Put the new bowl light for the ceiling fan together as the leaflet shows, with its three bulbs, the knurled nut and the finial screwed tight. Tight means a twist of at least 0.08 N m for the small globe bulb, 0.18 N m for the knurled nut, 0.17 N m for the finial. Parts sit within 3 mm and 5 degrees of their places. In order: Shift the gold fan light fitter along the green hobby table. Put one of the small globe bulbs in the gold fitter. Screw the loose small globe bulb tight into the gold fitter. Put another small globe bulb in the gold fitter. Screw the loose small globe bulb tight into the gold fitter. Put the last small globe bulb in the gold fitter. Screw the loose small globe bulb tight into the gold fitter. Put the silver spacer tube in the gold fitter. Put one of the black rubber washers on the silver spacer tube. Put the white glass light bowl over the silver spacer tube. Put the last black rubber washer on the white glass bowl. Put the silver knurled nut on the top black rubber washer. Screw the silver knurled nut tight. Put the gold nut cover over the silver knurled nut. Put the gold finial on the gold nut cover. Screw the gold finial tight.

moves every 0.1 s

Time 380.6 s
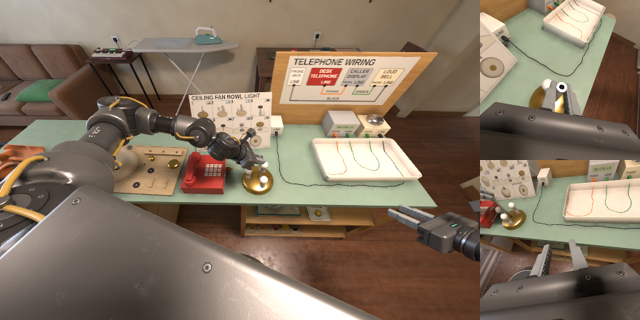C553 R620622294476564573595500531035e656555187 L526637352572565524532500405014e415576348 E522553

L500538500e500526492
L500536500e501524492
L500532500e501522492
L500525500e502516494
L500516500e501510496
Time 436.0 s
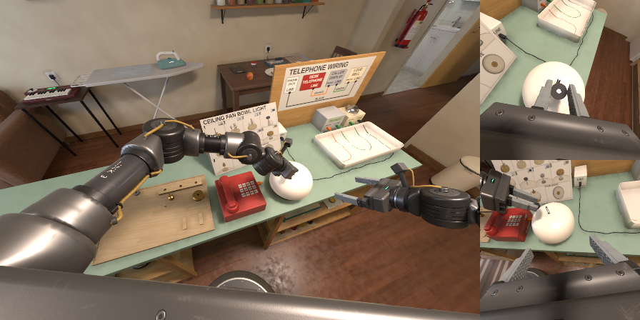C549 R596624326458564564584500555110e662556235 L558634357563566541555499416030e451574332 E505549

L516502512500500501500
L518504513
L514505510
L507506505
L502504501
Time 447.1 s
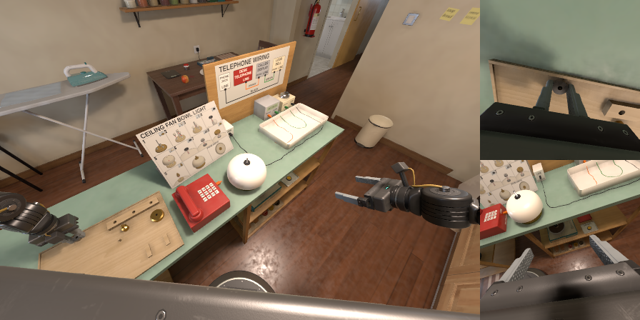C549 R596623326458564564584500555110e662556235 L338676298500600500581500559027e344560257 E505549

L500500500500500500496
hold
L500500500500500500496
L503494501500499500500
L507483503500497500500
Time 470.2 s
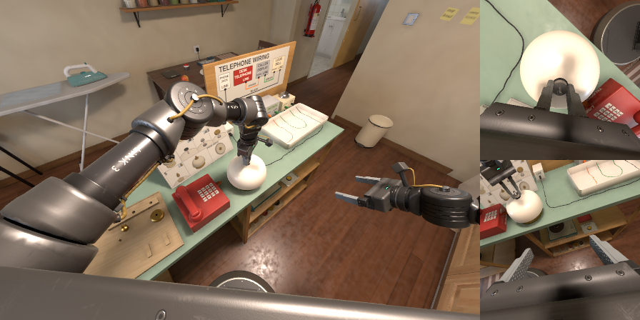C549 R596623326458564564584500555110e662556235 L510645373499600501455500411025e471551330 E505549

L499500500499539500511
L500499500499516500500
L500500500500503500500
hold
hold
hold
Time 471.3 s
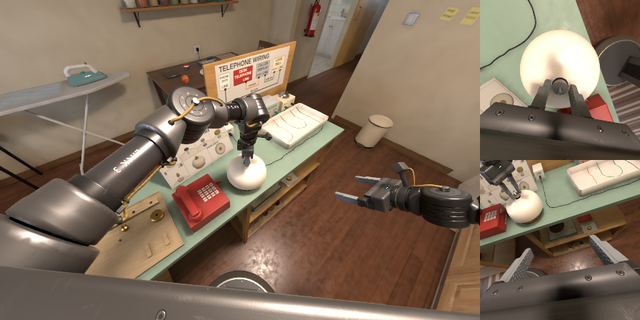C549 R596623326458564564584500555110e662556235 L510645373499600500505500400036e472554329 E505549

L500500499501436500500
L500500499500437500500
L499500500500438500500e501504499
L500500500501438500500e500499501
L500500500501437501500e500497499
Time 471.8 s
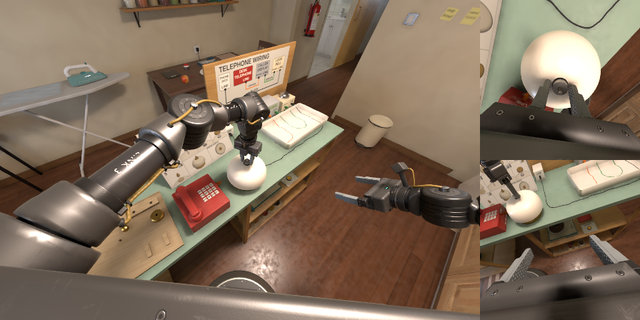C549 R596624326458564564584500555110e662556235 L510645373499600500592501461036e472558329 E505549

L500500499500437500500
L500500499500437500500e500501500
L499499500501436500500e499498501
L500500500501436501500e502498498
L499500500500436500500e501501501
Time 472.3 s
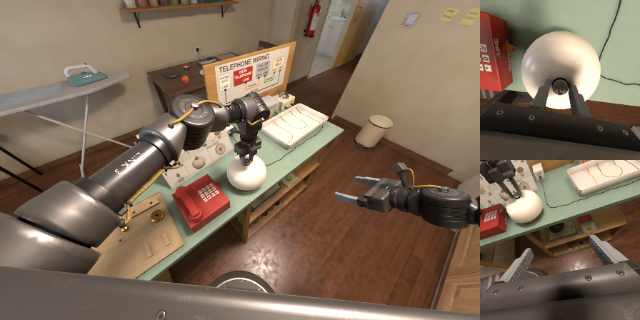C549 R596624326458564564584500555110e662556235 L510645373499600500583501556036e472558329 E505549

L500500500500437500500e501499500
L500498501501436500500
L500500499501437500500e499500501
L499500499500436500500e499500500
L499500500500436500500e501498501
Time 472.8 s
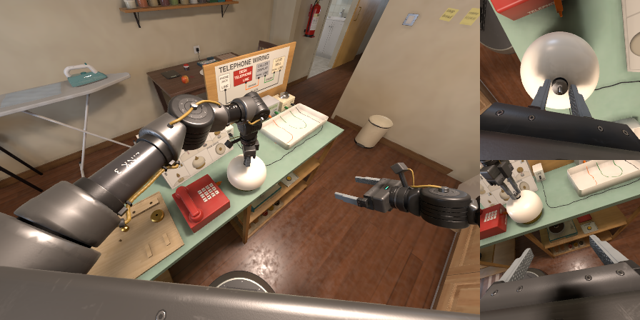C549 R596623326458564564584500555110e662556235 L510645373499600500476500597036e472558329 E505549

L500501499500437500500e501502501
L500499500501436500500e499500501
L500500500501437500500e500500501
L500500500500436500496e502500500
L500500500500436500500
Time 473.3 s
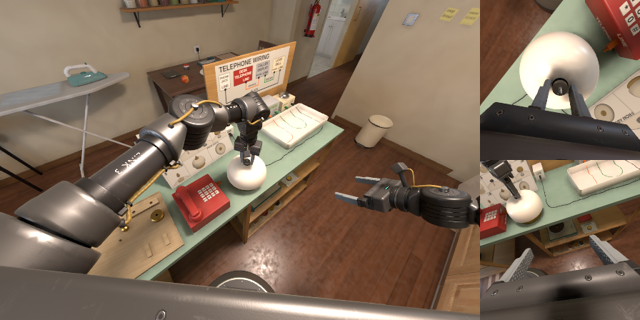C549 R596623326458564564584500555110e662556235 L510645373499600500402499521032e473558329 E505549

L500499500500441500496
L500500499500462500496
L499501499500484500500
L499500500500497500496
hold
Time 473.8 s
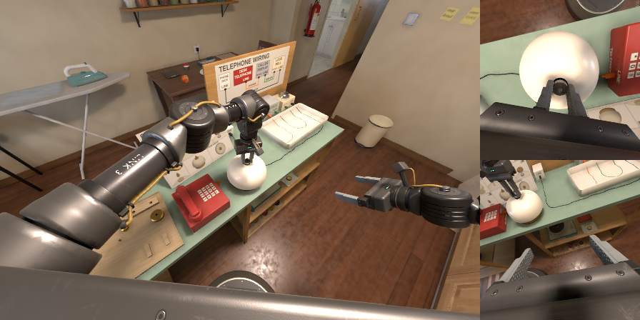C549 R596623326458564564584500555110e662556235 L510645373499600499403499475026e473560329 E505549

L500500500500501500496
hold
L500500500500500500496
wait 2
L500500500500525500500
L500500500500550500500
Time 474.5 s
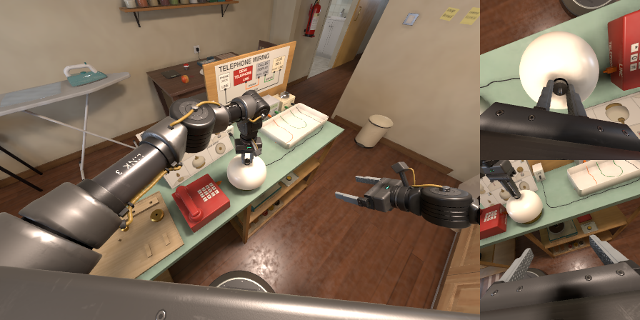C549 R596623326458564564584500555110e662556235 L510645373499600499401499487026e473560329 E505549

L500500500500562500505e496486502
L500500500500563500500
L500500500500563500500
L501500500499564500500
L501500500499564500500
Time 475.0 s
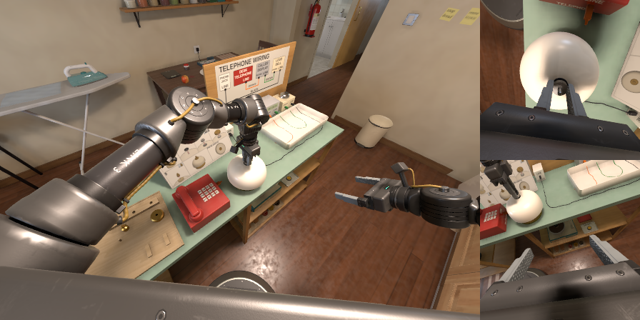C549 R596623326458564564584500555110e662556235 L510645373499600500452500588025e472554329 E505549

L500500500499563500500e502495501
L501500500499564500500e501500499
Re500501499 L501500499499563500500e501503499
L501500499499564499500e499501500
L501500499499564499500e499499500
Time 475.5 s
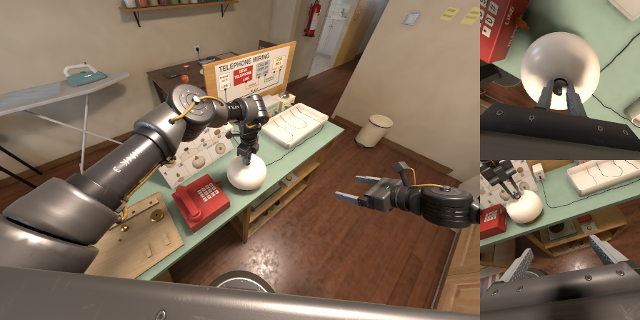C549 R596623326458564564584500555110e662556235 L510645373499600500558501582025e472552329 E505549

L501500499499564500500e502501499
L501500499499564500500e502501499
L500500499499563500500e500501499
L500500499499564500500e500500499
L500500499499564500500e500500499
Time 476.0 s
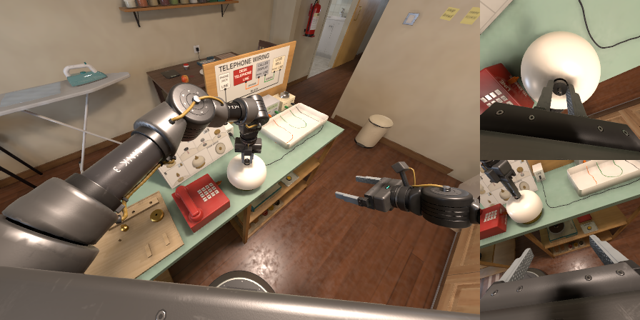C549 R596623326458564564584500555110e662556235 L510645373499600500600501495025e472552329 E505549

Re500499500 L500500498499564500500e500501500
L500500499499563500500e501501500
L499500499499563500500e500500501
L499500499499564500500e500501500
L499500499499564500500e499500500
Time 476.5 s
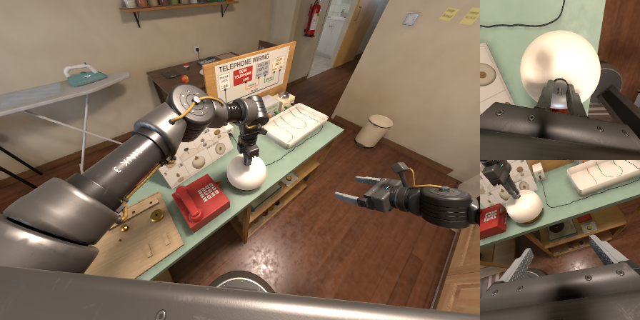C549 R596623326458564564584500555110e662556235 L510645373499600500541501409025e472552329 E505549

L499500499499564500500e499501501
L499500499499563500500e500500501
L499500499498564500500
L499500500498560500515
L499500500499539500511
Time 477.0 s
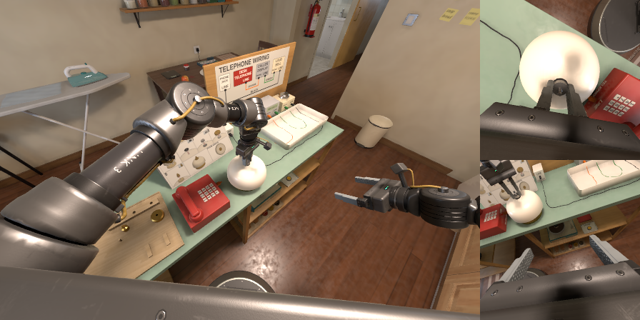C549 R596624326458564564584500555110e662556236 L510646373500600500431500428025e472551329 E505549

L499500500500517501500
hold
L500499500500500500500
hold
hold
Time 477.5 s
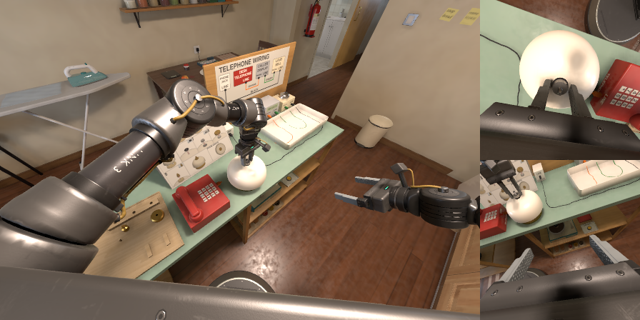C549 R596624326458564564584500555110e662556235 L510646373499600500426499432036e472550329 E505549

hold
L500500500500475500500
L500500500500451500500
L500500500500438500500
L499500500501438500500
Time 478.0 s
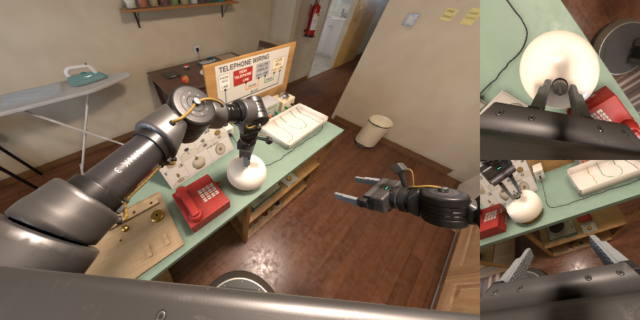C549 R596624326458564564584500555110e662556235 L510646373499600500483499401036e472553329 E505549

L499500500501437501500
L499500500500437501500
L501500499500437500500
L500501499501437500500e497505501
L499500500501437500500e496500502
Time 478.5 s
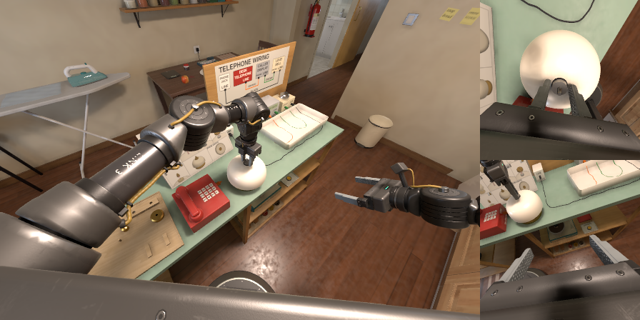C549 R596623326458564564584500555110e662556235 L510645373499600500580501440036e473558329 E505549

L499500500501438500500e498498501
L500499500500437500500e501499499
L500500499500437500500e501500500
L500500500500436500500e501501501
L500499500501438501500e501498499
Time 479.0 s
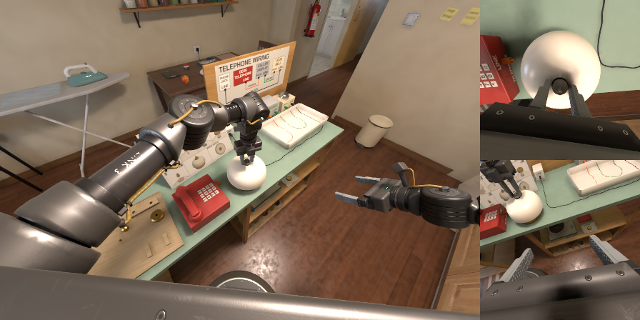C549 R596623326458564564584500555110e662556235 L510645373500600499590501544036e472558329 E505549

L500501500501438501500e502500499
L500499500501437500500e499500501
L500500500500437500500e500501499
Re500499500 L499499500500436500500e501499499
L500500499500437500500e501500500
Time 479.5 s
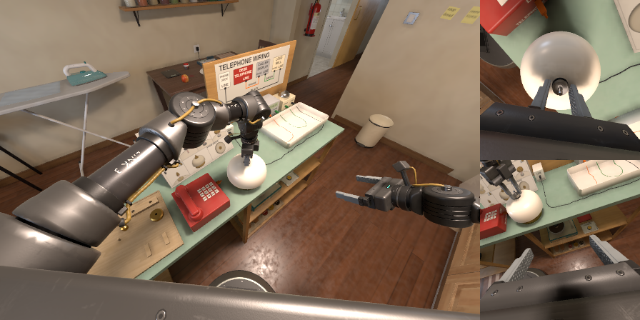C549 R596622326458564564584500555110e662556235 L510644373499600499512501599036e473557329 E505549

L499499500501437500500e499500501
L499502499501436500500e498501501
L500499500501436500500e499499501
L500500500500437500500e502500500
L500500500500438500496
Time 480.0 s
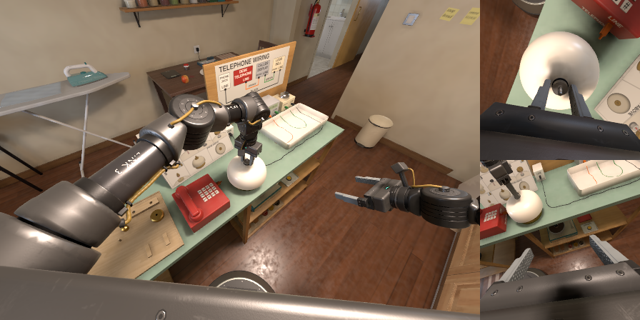C549 R596623326458564564584500555110e662556235 L510645373499600500417499556036e473558329 E505549

L500500500501437500500e500502501
L500500499501442500500
L499500500500462500496
hold
L500499500500497500496
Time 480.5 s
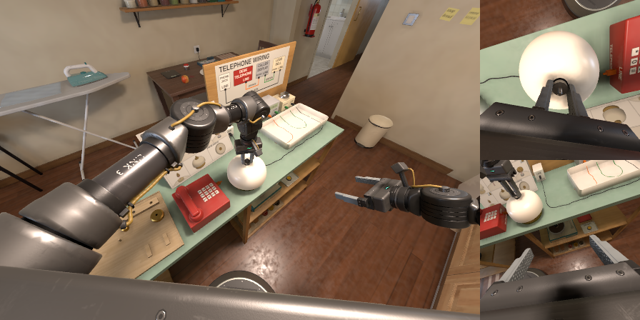C549 R596623326458564564584500555110e662556235 L510645373499600500402499481027e473560328 E505549

hold
hold
L500499500500501500496
hold
hold
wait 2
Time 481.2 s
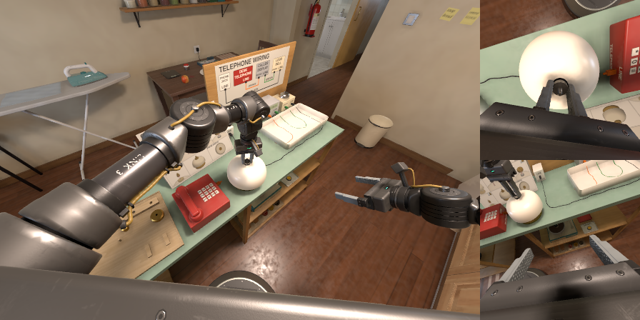C549 R596623326458564564584500555110e662556235 L510645373499600500402499481026e473560329 E505549

L500499500500524500500
L500499500500549500500
L500499500499562500500
L500499500499563500500e499485500
L500499500500563500500
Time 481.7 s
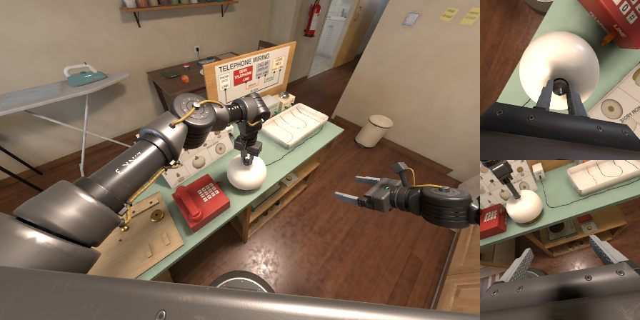C549 R596623326458564564584500555110e662556235 L510645373499600499416500554026e473556329 E505549

L500499499500563500500
L500500499500562500500e499495501
L500499499499562500500e502500500
L500499499499563500496e501502499
L500500499499563500500
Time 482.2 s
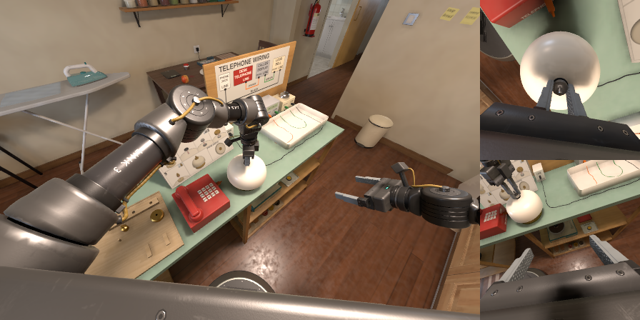C549 R596623326458564564584500555110e662556235 L510645373499600500510500599025e472553329 E505549

L500500499500562500500e499499500
L500500499500563500500e499501501
L500500499499563500500e501502501
L500500499499563500500e501500501
L500500499499562500500e501501500
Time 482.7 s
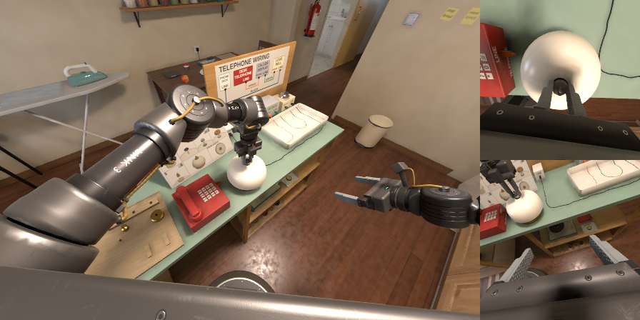C549 R596623326458564564584500555110e662556235 L510645373499600500589501546025e472552329 E505549

L500500499499563500500e501501501
L500500499499563500500e501501501
L500500500499564500500e501500499
Re500500500 L500500501499565499500e500499500
L500500500499564500496e501500499
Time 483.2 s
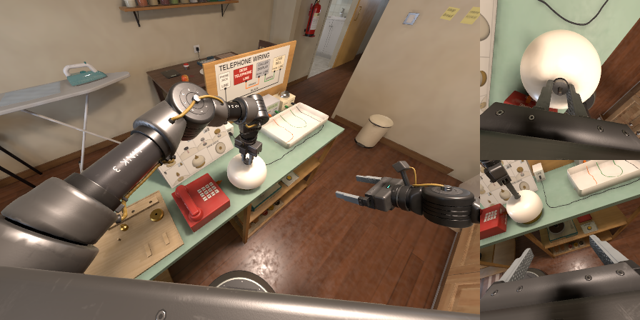C549 R596622326458564564584500555110e662556235 L510644373499600500582500443027e472551329 E505549

Re500496502 L500500500500563500500e500501500
L500500499500563500500e499500499
L500500499499563499500e499500501
L500500499499564500500e501500499
Re500501500 L500500499499564500496e501498500
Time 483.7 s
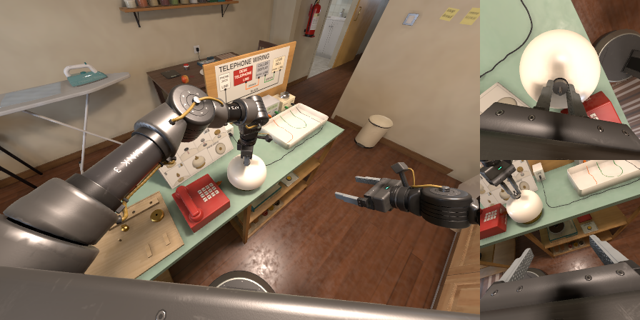C549 R596623326458564564584500555110e662556235 L510645373499600500475500403027e472552329 E505549

L500500499500559500500
L500500499499538500500
L499500500499517500500
hold
hold
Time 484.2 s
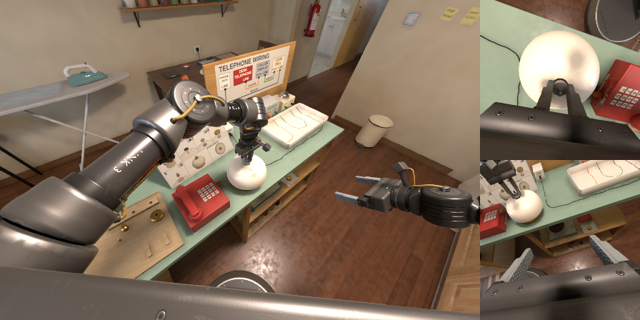C549 R596623326458564564584500555110e662556235 L510645373499600500426499432025e472550329 E505549

L499500500500499500496
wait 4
L499500500500499500514
L499499500
hold
hold
hold
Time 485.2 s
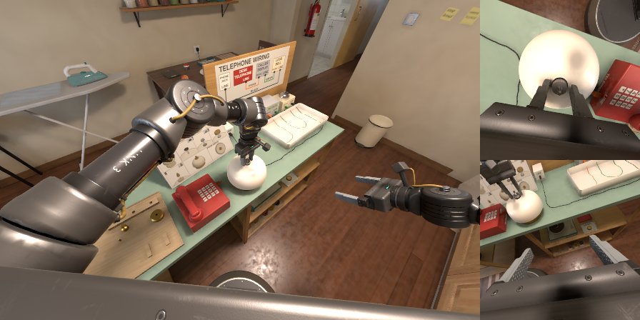C549 R596623326458564564584500555110e662556235 L510645373499600500427499432039e472550329 E505549

hold
L498487500501499500529
L492474499501497500500
L473468498503491499500
L453473495506485498500
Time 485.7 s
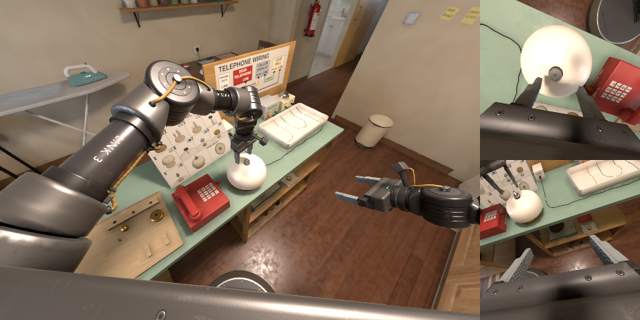C549 R596623326458564564584500555110e661556235 L503636373499600503433502426068e464542331 E505549

L439478494508479497500
L436482492509475495500
L436486489509472494500
L437489487510470493500
L438493485510468491500
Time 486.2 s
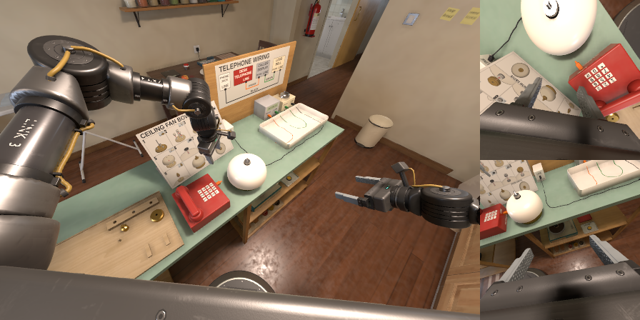C549 R596623326458564564584500555110e662556235 L472628368504598521475522406068e423533332 E505549

L437496483511467489500
L438500480511466487500
L438503478511466485500
L441507475511466483500
L444511472510467482500e430525454
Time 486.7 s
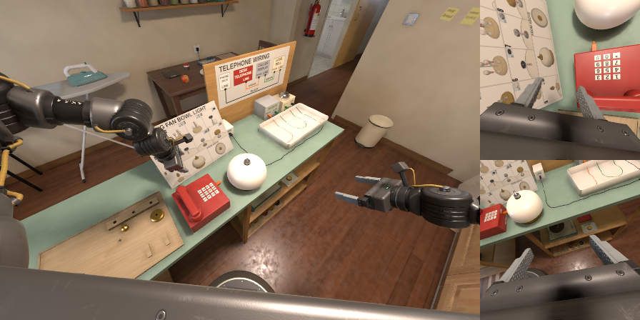C549 R596623326458564564584500555110e662556235 L441629357509589544538538416068e384539318 E505549

L448516468509468480500e434530447
L451521466509470479500e435537435
L458525464509473479500e442542426
L463528462508476480500
L471527465507480482500
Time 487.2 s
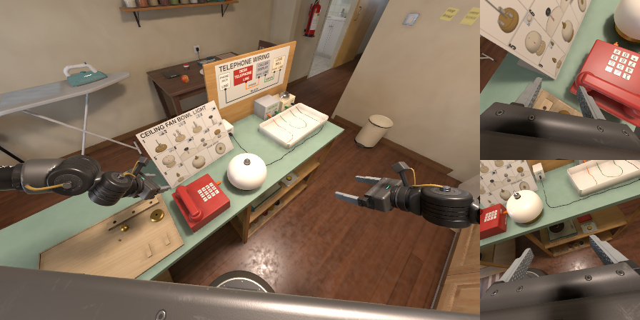C549 R596623326458564564584500555110e662556235 L421639341513579560581527447068e354557285 E505549

L478526468506483484500
L483525471505486486500
L486527471505488487500
L489530471505489488500
L490530471505491489500
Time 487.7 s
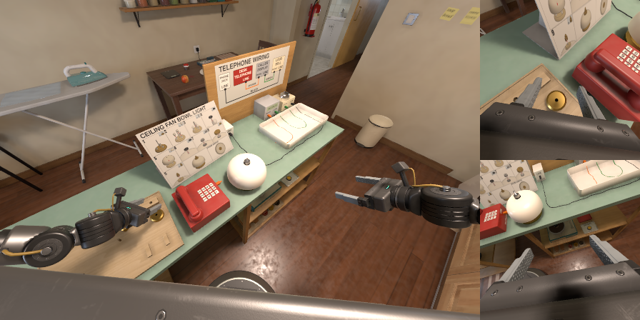C549 R596623326458564564584500555110e662556235 L412653325514570570596508473068e347569265 E505549

L494527475504493491500
L497520481503495494500
L500510491502498497500
hold
L501500501
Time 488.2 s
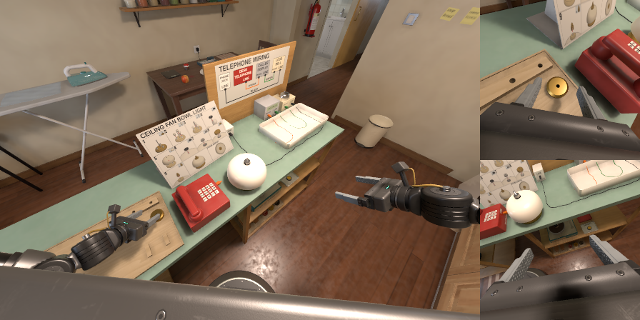C549 R596623326458564564584500555110e662556235 L410661317515566574598500480068e349577265 E505549

L501500500
hold
L501500500
L501501501
L502508505500503500500e501502499
L502518510500506500500e502505500
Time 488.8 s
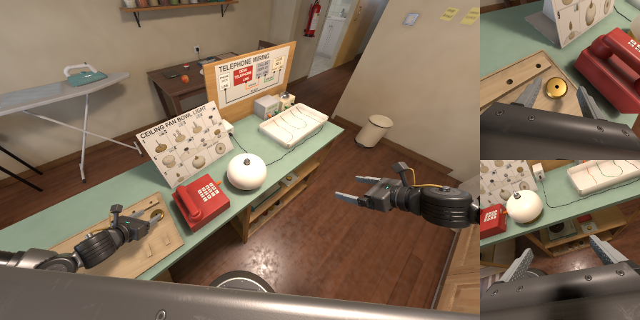C549 R596623326458564564584500555110e662556235 L410663318517566573597500477068e349578265 E505549

L501524511500507500500
L502525511500505500496
L502519509
L502515506500501500496
L501508502
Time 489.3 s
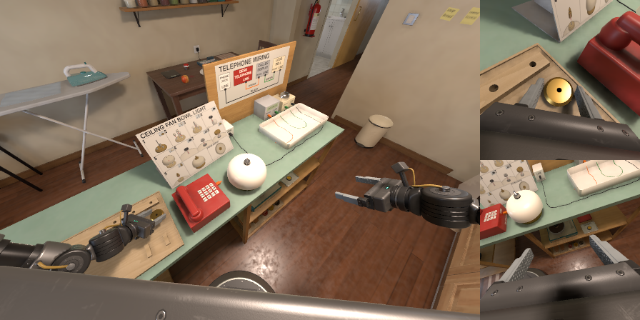C549 R596623326458564564584500555110e662556235 L411674323522566572596500471061e352583269 E505549

L501503500500500500496
L500500500
L500500500500500500496
hold
L500500500500500500496
hold
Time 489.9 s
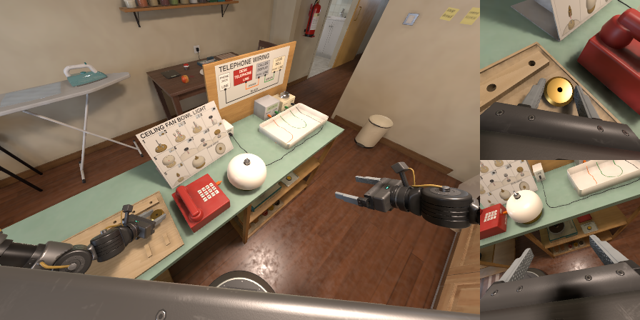C549 R596623326458564564584500555110e662556235 L412674323522566572596500472055e352584269 E505549

L498495500500500500496
L494483501
L490469503499501500500
L488454507499503500500
L494447513500504500500
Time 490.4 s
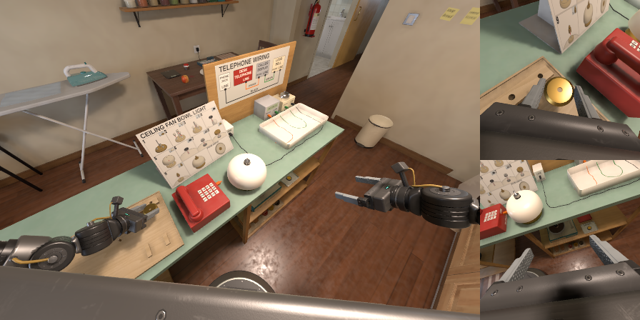C549 R596623326458564564584500555110e662556235 L408660325523566571595500469055e348573264 E505549

L508446521500505500500
L526452527499506500500
L541463531499506500500
L551474532499506500500
L558482531499507500500e520510556
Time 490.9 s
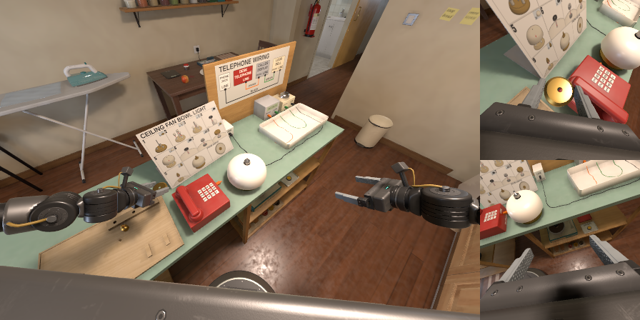C549 R596623326458564564584500555110e662556235 L422641337529567569592500461055e347566267 E505549

L559488529500507500500e526508562
L562492527500508500500e532508564
L563495526500508500500e539506564
L562496524500507500500e543505560
L564496523500507500500
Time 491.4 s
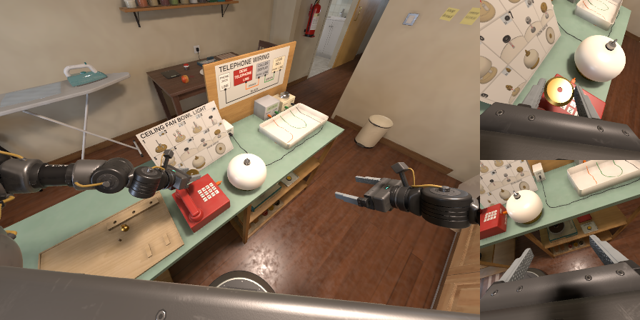C549 R596623326458565564584500555110e662556235 L456637352538567564586500449055e364569298 E505549

L564497521500506500500
L565496520500506500500
L564496518500506500500e556498543
L563495517501506500500e555497537
L559495514501505500500e553499530
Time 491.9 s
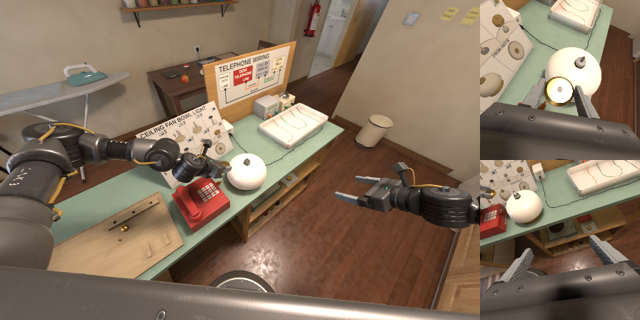C549 R596623326458564564584500555110e662556235 L485636361544567560580500441055e391570322 E505549

L551495511e548498524
L539495507500502499500e536497516
L526495505
L513497502
L506498501
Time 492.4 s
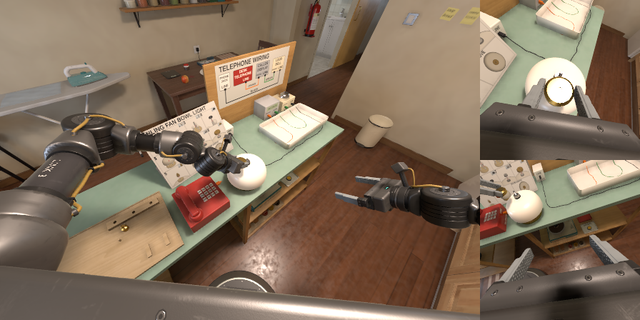C549 R596623326458564564584500555110e662556235 L504634365547566559578500438055e408569330 E505549

L502499500
hold
hold
hold
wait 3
L506501507500501500500
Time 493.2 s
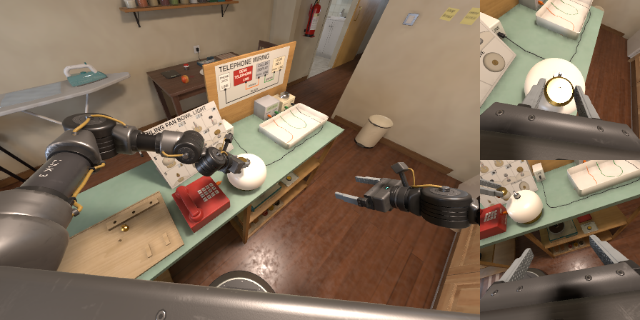C549 R596623326458564564584500555110e662556235 L504634365547566559578500438055e409569330 E505549

L511501515
L515502519501500500500
L515502519
L512503514
L508503510
